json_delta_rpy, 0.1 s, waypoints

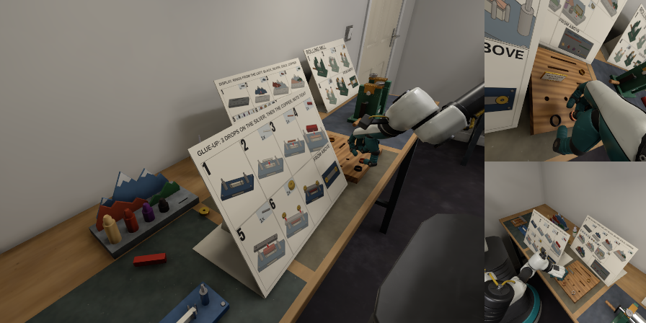R 380 -360 930, 0 0 -100, 88 -47 0, 20, tips 16 21 106, 17 70 107, 6 43 73, -10 40 65, -21 39 58. Base. Camera 122 333 1345, 64 -57 -52, -69 -73 -4

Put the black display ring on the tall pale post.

{"arm": {"position": {"x": -1.6, "y": 0.5, "z": -1.8}, "rotation": {"roll": -0.3, "pitch": 0.2, "yaw": 0.5}, "grip": 0.20, "thumb": {"thumb_x": 0.0, "thumb_y": 3.0, "thumb_z": 0.0}, "index": {"index_x": 0.0, "index_y": -2.0, "index_z": 0.0}, "middle": {"middle_x": 0.0, "middle_y": 1.0, "middle_z": 0.0}, "ring": {"ring_x": 0.0, "ring_y": 1.0, "ring_z": 0.0}, "little": {"little_x": 1.0, "little_y": 0.0, "little_z": 0.0}}, "base": {"forward": -0.1, "left": 0.0, "turn_left": -0.1}}
